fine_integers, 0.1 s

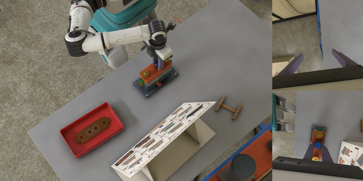R 436 -161 1043, 0 0 -100, 100 -5 0, 27. L 493 453 1059, 0 0 -100, 0 -100 0, 128. Base. Camera 1082 -727 2562, -36 24 -90, 65 76 -6
43642,-16140,104279,-22697,-21685,-29,2693,49281,45301,105883,-31415,-16,-18,12800,0,0,0

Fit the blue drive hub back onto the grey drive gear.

43736,-16149,104535,-22705,-21695,0,0,49338,45296,105868,-31413,-16,-12,12800,2,-4,-3
